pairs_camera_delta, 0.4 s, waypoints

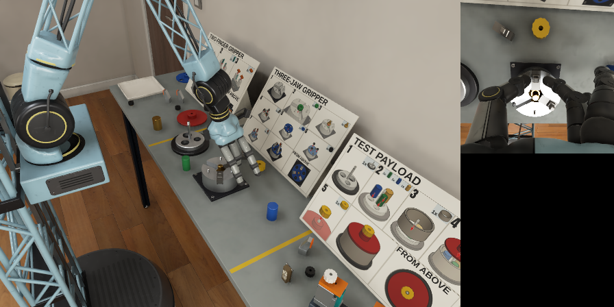R 4 16 1126, 19 72 66, 49 52 -70, 22, tips 0 -25 176, 30 112 167, 0 21 178, -30 109 168. Camera 784, 0 -79 -61

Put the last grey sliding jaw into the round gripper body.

grip=-1 thumb thumb_x=+0 thumb_y=+2 thumb_z=+0 index index_x=+0 index_y=+12 index_z=-10 middle middle_x=+0 middle_y=+1 middle_z=+0 ring ring_x=+0 ring_y=+14 ring_z=-11
